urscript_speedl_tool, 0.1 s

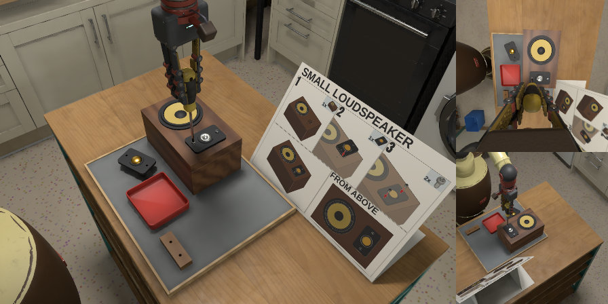R -84 502 637, 0 100 0, 76 0 65, 30. Camera 803, 0 74 67, 100 0 0

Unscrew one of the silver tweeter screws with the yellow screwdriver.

speedl(in_tool([0.000, 0.020, -0.044, -0.01, 0.04, 1.11]), a=5)
rq_move(214)
